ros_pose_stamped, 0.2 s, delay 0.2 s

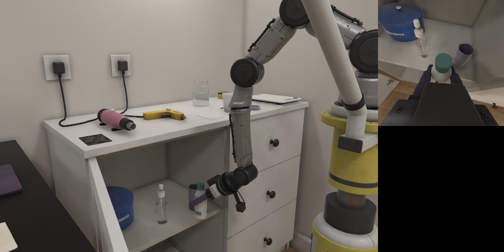R 428 136 92, 76 12 -64, 16 -99 0, 40. Camera -240 711 583, 75 -61 -24, -63 -78 -1
pose: {position: {x: 0.4278, y: 0.1363, z: 0.0917}, orientation: {x: -0.904, y: -0.071, z: -0.421, w: 0.032}}
gripper: {position: 0.0402}

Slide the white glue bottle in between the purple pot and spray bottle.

pose: {position: {x: 0.4566, y: 0.1418, z: 0.0821}, orientation: {x: -0.904, y: -0.071, z: -0.421, w: 0.032}}
gripper: {position: 0.0303}
